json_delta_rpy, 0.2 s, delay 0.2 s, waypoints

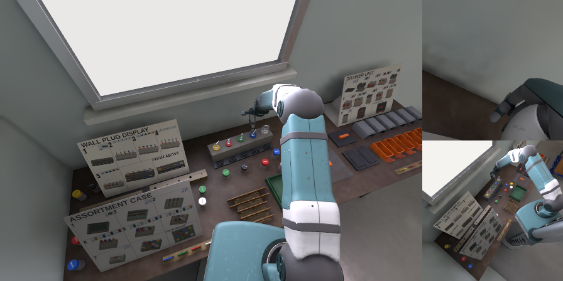R 698 117 124, -23 -5 -97, 96 18 -24, 32, tips 15 15 124, 15 80 126, 7 43 74. Base. Camera 11 189 910, 56 12 -82, 21 -98 0

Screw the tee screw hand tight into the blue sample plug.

{"arm": {"position": {"x": -12.4, "y": -6.0, "z": 15.6}, "rotation": {"roll": -2.7, "pitch": -5.5, "yaw": 6.6}, "grip": 0.35, "thumb": {"thumb_x": 0.2, "thumb_y": -1.6, "thumb_z": 0.0}, "index": {"index_x": 0.0, "index_y": 0.1, "index_z": 0.0}, "middle": {"middle_x": 0.0, "middle_y": 0.1, "middle_z": 0.4}}, "base": {"forward": -0.2, "left": 0.0, "turn_left": 0.0}}
